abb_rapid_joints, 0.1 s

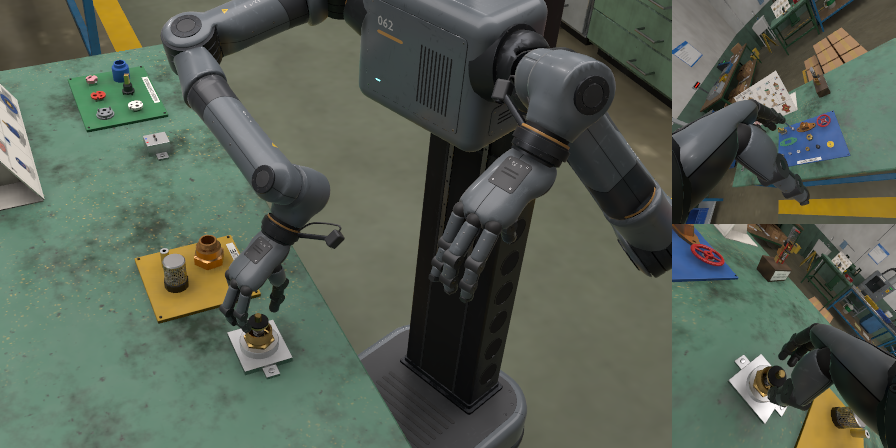R joints 71 36 -82 102 -142 77 -88, 496 30 85, 0 0 -100, 100 -5 0, 45, tips 17 16 123, 26 78 125, 6 77 124, -13 41 60. L joints 14 64 31 128 72 -109 26, 452 405 430, 0 0 -100, -100 0 0, 96, tips 17 13 122, 29 -106 123, 6 -107 125, -18 -107 121. Torso joints 701. Base. Camera 1121 857 1106, -54 -56 -63, -73 68 2
T_ROB_R: MoveAbsJ [71.0,35.7,-81.9,101.7,-142.5,77.0,-87.8], vmax, fine, tool0;
T_ROB_R: g_MoveTo 44.9;
T_ROB_R: Set_thumb [17.3,16.3,123.5];
T_ROB_R: Set_index [26.4,78.1,124.6];
T_ROB_R: Set_middle [5.6,77.3,124.0];
T_ROB_R: Set_ring [-13.3,41.3,60.0];
T_ROB_L: MoveAbsJ [14.3,63.7,31.0,128.3,71.6,-109.5,26.4], vmax, fine, tool0;
T_ROB_L: g_MoveTo 96.0;
T_ROB_L: Set_thumb [16.8,12.6,122.0];
T_ROB_L: Set_index [29.1,-106.0,123.5];
T_ROB_L: Set_middle [5.6,-106.9,124.6];
T_ROB_L: Set_ring [-18.0,-107.0,121.0];
Set_torso [701.1];
Set_base [0.0,0.0,0.0];

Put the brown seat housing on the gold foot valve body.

T_ROB_R: MoveAbsJ [72.4,38.6,-80.6,105.1,-140.2,79.0,-87.5], vmax, fine, tool0;
T_ROB_R: g_MoveTo 69.0;
T_ROB_R: Set_thumb [17.3,3.7,123.4];
T_ROB_R: Set_index [28.0,89.5,124.6];
T_ROB_R: Set_middle [5.6,89.7,123.9];
T_ROB_R: Set_ring [-13.3,40.3,65.0];
T_ROB_L: MoveAbsJ [14.3,63.7,30.9,128.4,71.6,-109.5,26.5], vmax, fine, tool0;
